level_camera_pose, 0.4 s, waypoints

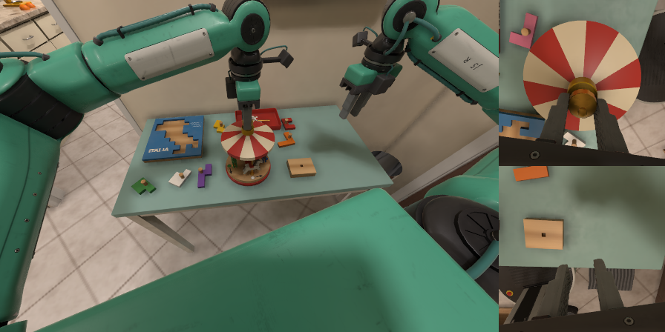R 277 282 392, 0 100 0, 95 0 32, 27. L -8 293 370, 0 100 0, 14 0 -99, 28. Camera 512, 0 81 59, 100 0 0
R569571348500600500595500532027 L498573342500600500514500401028

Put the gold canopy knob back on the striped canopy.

L498573343500600500453500412023
